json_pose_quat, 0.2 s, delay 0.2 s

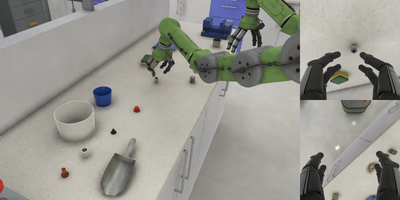R 667 -104 174, 0 0 -100, 0 100 0, 126, tips 18 -74 147, 18 74 147, -18 74 147, -18 -74 147. L 767 300 63, 34 6 -94, -15 99 0, 47, tips 18 31 147, 18 -31 147, -18 -31 146, -18 31 146. Camera -265 704 630, 78 -28 -56, -33 -94 1
{"right": {"position": [0.667, -0.104, 0.174], "rotation": [0.001, 0.000, -1.000, 0.001], "gripper": 0.126, "thumb": [0.018, -0.074, 0.147], "index": [0.018, 0.074, 0.147], "middle": [-0.018, 0.074, 0.147], "ring": [-0.018, -0.074, 0.147]}, "left": {"position": [0.767, 0.300, 0.063], "rotation": [0.176, -0.075, 0.981, 0.015], "gripper": 0.047, "thumb": [0.018, 0.031, 0.147], "index": [0.018, -0.031, 0.147], "middle": [-0.018, -0.031, 0.146], "ring": [-0.018, 0.031, 0.146]}}

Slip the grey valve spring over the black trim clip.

{"right": {"position": [0.666, -0.104, 0.175], "rotation": [0.000, 0.000, -1.000, 0.000]}, "left": {"position": [0.732, 0.219, 0.078], "rotation": [0.174, -0.084, 0.981, 0.018], "gripper": 0.048, "thumb": [0.018, 0.032, 0.147], "index": [0.018, -0.032, 0.147], "middle": [-0.018, -0.032, 0.146], "ring": [-0.018, 0.032, 0.146]}}
